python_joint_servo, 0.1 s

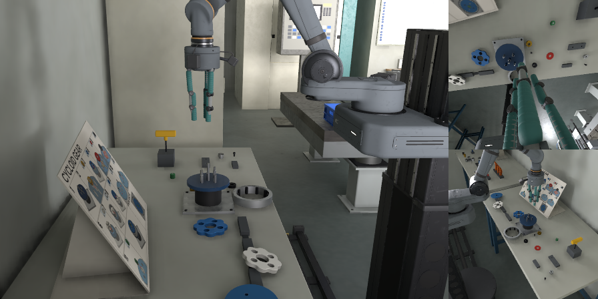R joints 8 7 19 108 -17 63 -68, 534 -107 260, -1 0 -100, 60 -80 -1, 36. Torso joints 830. Base. Camera 559 1097 532, -7 -95 -30, -100 7 2
arm.servo_j([0.139, 0.121, 0.329, 1.888, -0.297, 1.094, -1.193])
arm.gripper.move(0.036)
torso.move(0.830)
base.move(0.000, 0.000, 0.000)

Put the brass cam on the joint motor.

arm.servo_j([0.185, 0.102, 0.420, 1.893, -0.263, 0.968, -1.335])
